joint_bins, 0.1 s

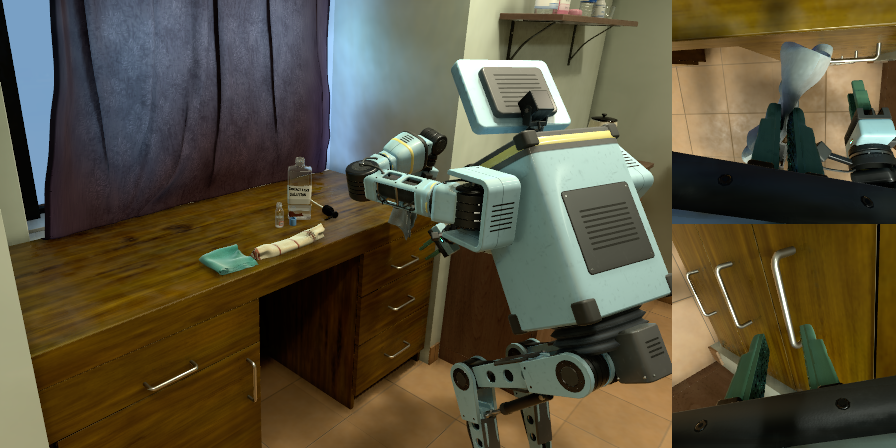R joints 62 12 -54 107 2 -78 -50, 543 0 640, 65 22 -73, 69 23 69, 30. L joints 124 26 -75 108 78 -112 79, 515 117 866, 21 17 -96, 5 -98 -17, 8. Torso joints 258. Base. Camera -811 1135 1399, 82 -46 -36, -48 -88 4

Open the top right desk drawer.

130 126 128 116 128 137 128 69 128 128 128 128 128 128 128 15 128 128 128 128
